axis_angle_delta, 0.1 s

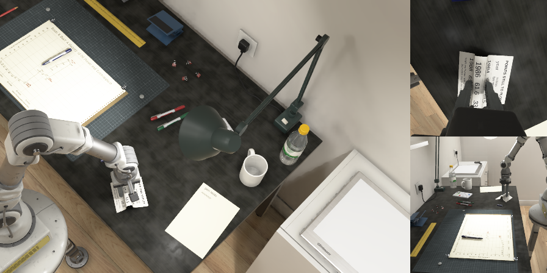R 342 -151 34, 0 0 -100, 87 -50 0, 22. Camera -82 -651 1674, 40 25 -88, 69 -71 11

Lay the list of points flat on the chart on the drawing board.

position: 0.0 0.0 0.0; gripper: 1.7
